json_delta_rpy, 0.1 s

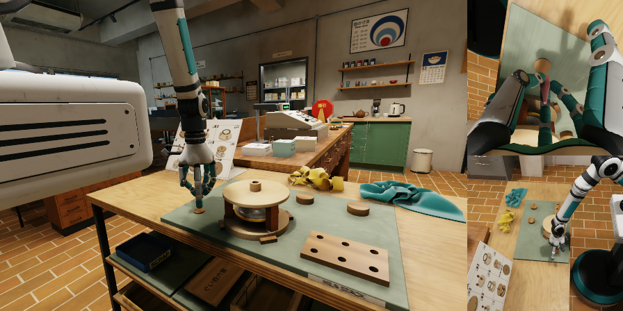R 492 154 81, 0 0 -100, 86 -51 0, 13, tips 0 -13 147, 91 -30 144, 9 12 147, -9 13 146, -91 -29 144. Base. Camera 40 -279 325, 81 54 -22, 55 -84 -4

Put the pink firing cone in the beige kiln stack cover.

{"arm": {"position": {"x": -0.1, "y": -0.1, "z": 12.8}, "grip": 0.00}}
